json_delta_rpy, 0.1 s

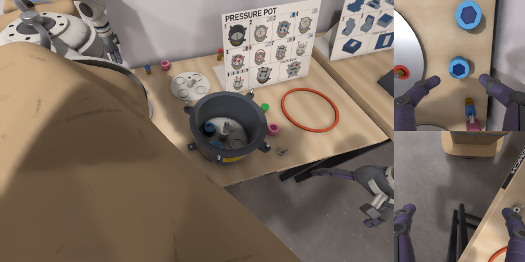R 398 -93 128, 0 0 -100, 0 100 0, 126, tips 0 -74 146, 0 74 147. L 138 754 81, 0 0 -100, 35 94 0, 58, tips 0 38 146, 0 -37 146. Base. Head 55 60. Camera 58 59 583, 29 41 -87, 82 -57 0

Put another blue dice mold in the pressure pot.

{"left": {"position": {"x": 0.0, "y": 0.2, "z": -1.0}}}
